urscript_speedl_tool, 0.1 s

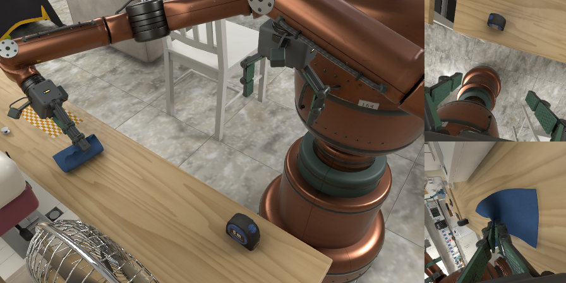R -345 672 665, 62 58 -53, -45 82 36, 2. L 133 482 584, 0 100 0, -80 0 61, 138. Camera 1466, -1 71 71, 100 1 0

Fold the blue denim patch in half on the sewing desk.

speedl(in_tool([-0.009, -0.066, 0.049, -0.34, -0.02, -0.02]), a=5) # right
rq_move(255) # right
speedl(in_tool([0.000, -0.001, 0.000, 0.00, 0.00, 0.00]), a=5) # left
rq_move(0) # left
